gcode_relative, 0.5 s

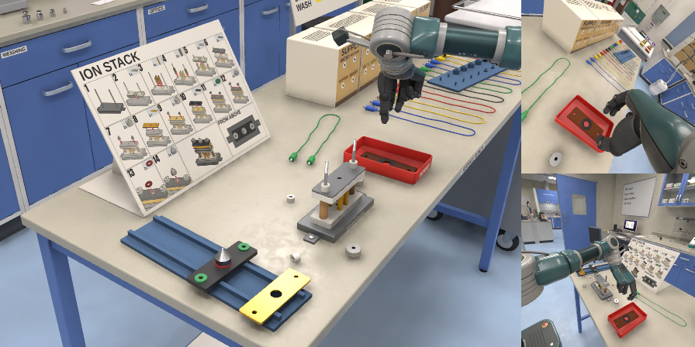R 415 -577 146, 2 -3 -100, -5 -100 3, 43, tips 15 19 124, 23 75 125, 7 79 125, -10 40 65, -21 39 58. Base. Camera 167 528 636, 38 -78 -50, -90 -44 0

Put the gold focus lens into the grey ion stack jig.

G91 G1 X3.7 Y122.3 Z40.1 A-0.4 B0.2 C22.7 S46.4
M100 (thumb) 0.2 1.0 0.3
M100 (middle) 0.0 -2.4 0.4
